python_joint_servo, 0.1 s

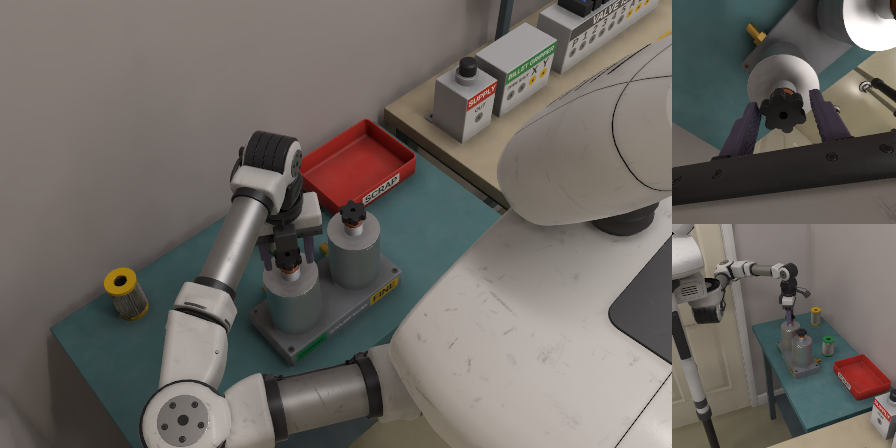R joints -67 92 78 130 80 97 151, 600 16 202, 0 0 -100, -57 -82 0, 54. Torso joints 670. Base. Camera 63 400 1091, 46 -42 -78, -71 -70 -4
arm.servo_j([-1.177, 1.612, 1.363, 2.268, 1.404, 1.701, 2.638])
arm.gripper.move(0.054)
torso.move(0.670)
base.move(0.000, 0.000, 0.000)

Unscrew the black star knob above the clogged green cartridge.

arm.servo_j([-1.177, 1.612, 1.363, 2.268, 1.404, 1.701, 2.639])
arm.gripper.move(0.014)
